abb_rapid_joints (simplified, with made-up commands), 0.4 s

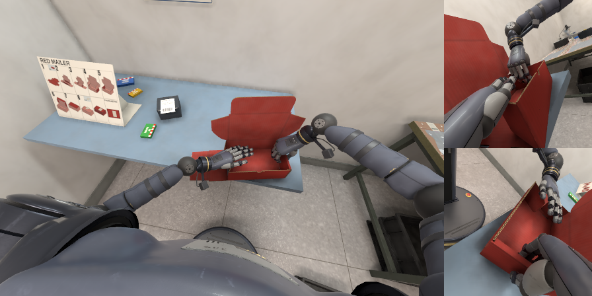R joints 62 40 -76 83 -83 72 109, 510 -162 835, 4 -13 -99, -29 95 -14, 4, tips 15 40 122, 20 58 124, 5 59 124, -12 59 120, -27 59 109. L joints 3 34 -35 111 66 -27 -26, 428 29 816, 17 -55 -82, -61 59 -52, 28, tips 50 -105 75, 27 -143 96, 4 -153 102, -17 -145 97, -40 -123 85. Torso joints 706. Base. Camera 120 18 1406, 56 14 -82, 24 -97 0
T_ROB_R: MoveAbsJ [62.0,40.0,-75.9,83.3,-82.8,72.1,109.0], v10, fine, tool0;
T_ROB_R: g_MoveTo 4.0;
T_ROB_R: Set_thumb [15.4,39.8,122.1];
T_ROB_R: Set_index [20.0,58.4,123.9];
T_ROB_R: Set_middle [4.6,59.1,123.5];
T_ROB_R: Set_ring [-12.2,59.4,119.9];
T_ROB_R: Set_little [-27.3,58.9,109.1];
T_ROB_L: MoveAbsJ [2.5,33.7,-35.2,110.6,66.2,-27.2,-25.9], v10, fine, tool0;
T_ROB_L: g_MoveTo 27.9;
T_ROB_L: Set_thumb [49.8,-105.4,74.6];
T_ROB_L: Set_index [27.0,-143.2,96.4];
T_ROB_L: Set_middle [4.4,-153.4,102.1];
T_ROB_L: Set_ring [-17.4,-145.0,97.3];
T_ROB_L: Set_little [-40.0,-122.8,85.1];
Set_torso [705.6];
Set_base [0.0,0.0,0.0];

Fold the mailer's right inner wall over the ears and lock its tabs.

T_ROB_R: MoveAbsJ [62.0,40.0,-76.2,83.6,-83.1,72.6,108.1], v20, fine, tool0;
T_ROB_R: g_MoveTo 0.0;
T_ROB_R: Set_thumb [19.0,67.6,107.8];
T_ROB_R: Set_index [19.8,42.3,117.0];
T_ROB_R: Set_middle [4.5,53.0,121.0];
T_ROB_R: Set_ring [-12.1,58.3,119.5];
T_ROB_R: Set_little [-27.3,58.8,109.1];
T_ROB_L: MoveAbsJ [-0.3,32.9,-34.2,112.2,62.0,-26.6,-23.5], v30, fine, tool0;
T_ROB_L: g_MoveTo 28.3;
T_ROB_L: Set_thumb [51.6,-105.0,74.7];
T_ROB_L: Set_index [27.0,-143.2,96.3];
T_ROB_L: Set_middle [4.4,-153.6,101.9];
T_ROB_L: Set_ring [-17.4,-144.4,97.9];
T_ROB_L: Set_little [-40.1,-122.8,85.2];
Set_base [0.0,-0.1,0.0];
